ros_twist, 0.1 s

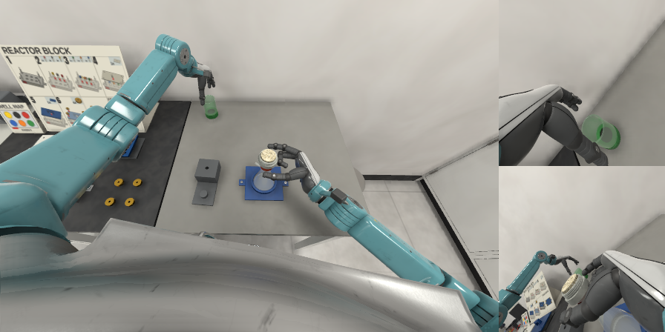R 375 2 154, 0 100 0, 100 0 0, 54, tips 15 0 124, 15 94 125, 6 44 74. L 676 289 113, 0 0 -100, -100 3 0, 96, tips 16 11 123, 21 -106 124, 4 -99 126. Base. Head 11 59. Camera 121 12 538, 50 9 -86, 18 -98 0

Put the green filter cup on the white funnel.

right_twist: {linear: {x: 0.000, y: 0.000, z: 0.000}, angular: {x: 0.00, y: 0.00, z: 0.00}}
right_gripper: {position: 0.054}
right_thumb: {thumb_x: 0.000, thumb_y: 0.000, thumb_z: 0.000}
right_index: {index_x: 0.000, index_y: 0.000, index_z: 0.000}
right_middle: {middle_x: 0.000, middle_y: 0.000, middle_z: 0.000}
left_twist: {linear: {x: 0.000, y: 0.000, z: 0.000}, angular: {x: 0.00, y: 0.00, z: 0.00}}
left_gripper: {position: 0.096}
left_thumb: {thumb_x: 0.000, thumb_y: 0.000, thumb_z: 0.000}
left_index: {index_x: 0.000, index_y: 0.000, index_z: 0.000}
left_middle: {middle_x: 0.000, middle_y: 0.000, middle_z: 0.000}
cmd_vel: {linear: {x: 0.000, y: 0.000}, angular: {z: 0.00}}
head: {pan: 0.00, tilt: 0.00}
